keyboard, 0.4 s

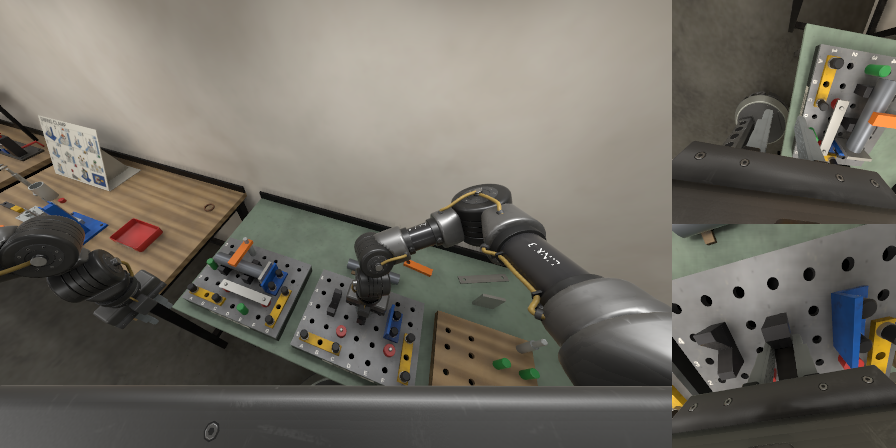R 88 713 230, 0 100 0, 94 0 -35, 25. L -449 584 184, 0 100 0, 42 0 91, 32. Base. Head 0 51. Camera 811, 0 78 63, 100 0 0

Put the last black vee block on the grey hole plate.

R> f4 x14
